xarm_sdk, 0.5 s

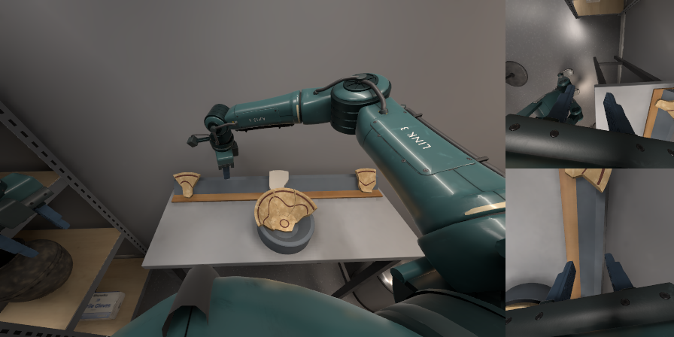R 559 -43 131, 18 1 -98, 98 0 18, 47. L 366 330 212, 0 -1 -100, 87 -49 0, 47. Base. Head -15 42. Camera 110 -22 532, 72 -19 -67, -26 -97 0
right.set_servo_cartesian([559.1, -43.5, 131.5, 169.5, -0.3, 90.0])
right.set_gripper_position(362)
left.set_servo_cartesian([366.0, 329.7, 212.0, 179.7, 0.4, 60.4])
left.set_gripper_position(359)
base.move(0.0, 0.0, 0.0)
head.move(-15.1, 42.0)

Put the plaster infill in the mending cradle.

right.set_servo_cartesian([559.1, -43.6, 131.9, 169.4, -0.3, 90.0])
base.move(-21.8, -27.6, -6.9)
head.move(-15.1, 41.9)
